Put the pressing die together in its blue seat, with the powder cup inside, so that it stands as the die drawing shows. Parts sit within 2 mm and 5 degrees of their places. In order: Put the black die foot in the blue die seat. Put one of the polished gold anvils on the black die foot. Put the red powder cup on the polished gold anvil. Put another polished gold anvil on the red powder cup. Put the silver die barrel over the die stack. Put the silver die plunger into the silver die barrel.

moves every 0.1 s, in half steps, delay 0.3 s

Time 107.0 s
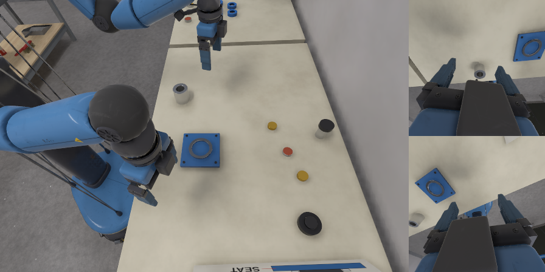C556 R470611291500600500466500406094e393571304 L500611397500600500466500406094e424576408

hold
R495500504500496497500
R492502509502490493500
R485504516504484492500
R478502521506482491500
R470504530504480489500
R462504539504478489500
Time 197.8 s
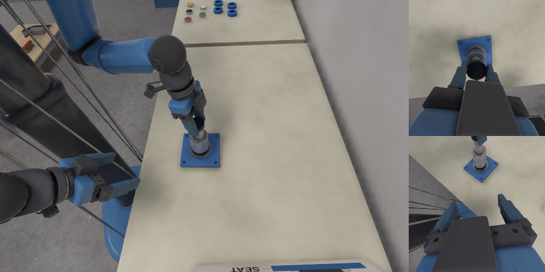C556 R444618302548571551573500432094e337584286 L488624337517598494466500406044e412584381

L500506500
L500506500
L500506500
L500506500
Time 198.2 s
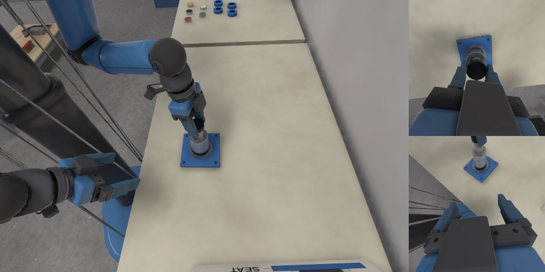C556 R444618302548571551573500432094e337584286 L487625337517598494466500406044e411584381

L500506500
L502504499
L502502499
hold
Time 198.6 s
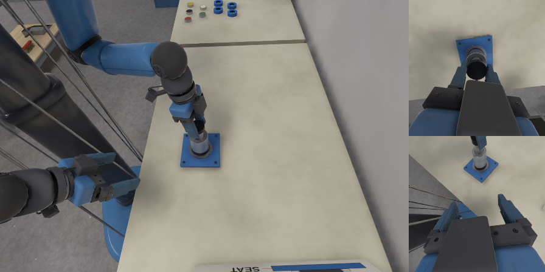C556 R444618302548571551573500432094e337584286 L488627337516598494466500406044e411584382

L500500500
hold
hold
hold
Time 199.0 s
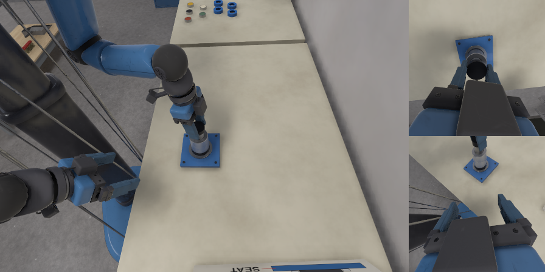C556 R444618302548571551573500432094e337584286 L488628337516598494466500406044e411584382

L500500500500500500536
hold
hold
hold
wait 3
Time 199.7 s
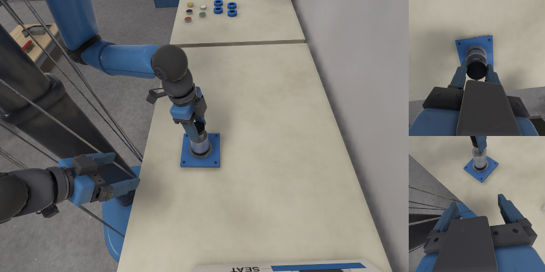C556 R444618302548571551573500432094e337584286 L488628337516598494466500406050e411584382

hold
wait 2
L502492499499500498500
L502484499
L502474499
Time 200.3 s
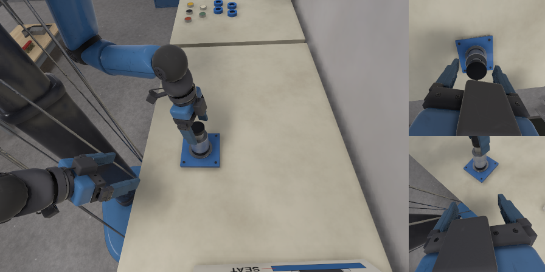C556 R444618302548571551573500432094e337584286 L488629337516598494466500406080e411584382

L503466500
L507458500500500497500
L516454501
L532462509499500498500
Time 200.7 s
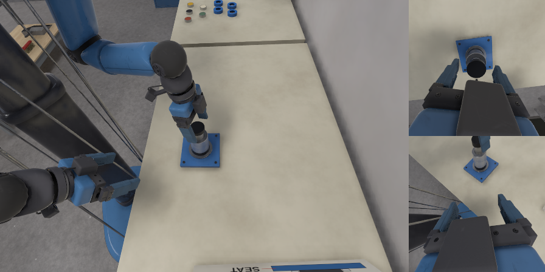C556 R444618302548571551573500432094e337584286 L488624337517598493466500406080e412584381

L549474518499500498500
L558484524
L562490529500500497500
L562492533
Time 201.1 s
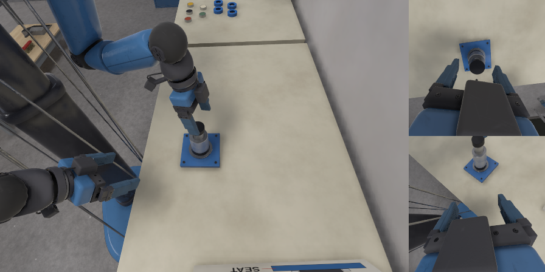C556 R444618302548571551573500432094e337584286 L493616338519598493466500406080e416587374

L561490534500500497500
L558488534
L557488532500500497500
L553490528
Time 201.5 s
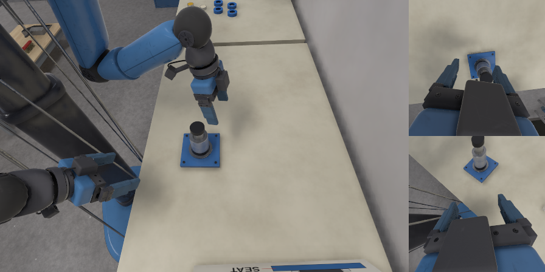C556 R444618302548571551573500432094e337584286 L507613345520598492466500406080e426590366

L547492522500498497500
L536494518
L528494514499500498500
L520496513
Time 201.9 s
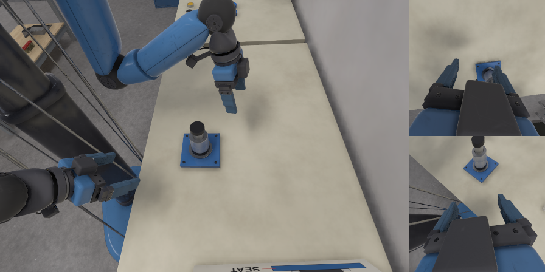C556 R444618302548571551573500432094e337584286 L519611351522597492466500406080e437592362

L514498509500500497500
hold
hold
L500498500
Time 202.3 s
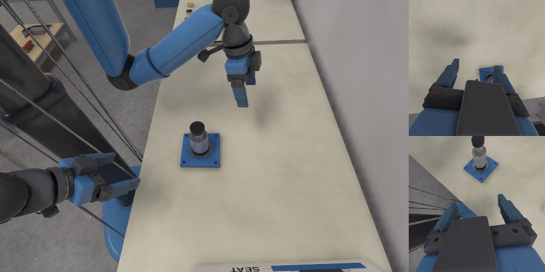C556 R444618302548571551573500432094e337584286 L524610354523597491466500406080e441592362

hold
hold
hold
hold
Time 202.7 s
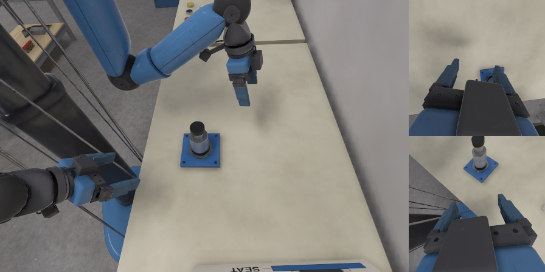C556 R444618302548571551573500432094e337584286 L525610354523597492466500406080e441592362

hold
hold
hold
hold
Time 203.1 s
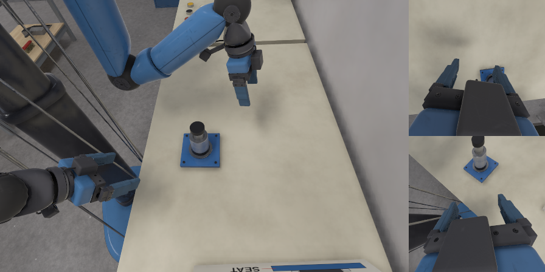C556 R444618302548571551573500432094e337584286 L525610354523597492466500406080e441592362

done
